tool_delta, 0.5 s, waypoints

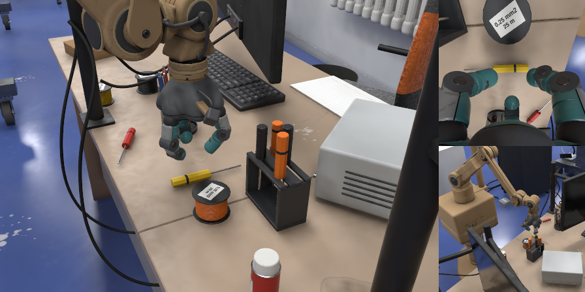R -50 368 623, 0 100 -1, -99 0 13, 43, tips 0 -31 119, 28 16 119, -28 16 119. Camera 468, -1 52 86, 100 1 0

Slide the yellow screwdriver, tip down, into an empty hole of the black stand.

R485505527500498496501t500499501i500500501m500500501
